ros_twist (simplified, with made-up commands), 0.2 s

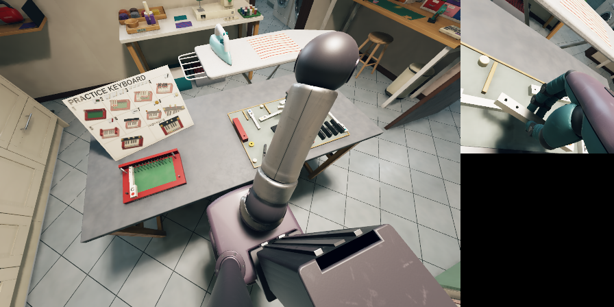R 481 -381 89, 4 -1 -100, 97 -22 4, 8, tips 15 34 124, 23 58 125, 6 57 125, -10 43 56, -22 42 51. Base. Head -20 60. Camera 4 129 667, 47 -17 -87, -35 -94 0

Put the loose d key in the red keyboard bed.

twist: {linear: {x: -0.038, y: 0.292, z: 0.034}, angular: {x: -0.01, y: 0.02, z: -0.50}}
gripper: {position: 0.000}
thumb: {thumb_x: 0.000, thumb_y: 0.000, thumb_z: 0.000}
index: {index_x: 0.000, index_y: 0.000, index_z: 0.000}
middle: {middle_x: 0.000, middle_y: 0.000, middle_z: 0.000}
ring: {ring_x: 0.000, ring_y: 0.000, ring_z: 0.000}
little: {little_x: 0.000, little_y: 0.000, little_z: 0.000}
cmd_vel: {linear: {x: 0.000, y: 0.000}, angular: {z: 0.00}}
head: {pan: 0.00, tilt: 0.00}
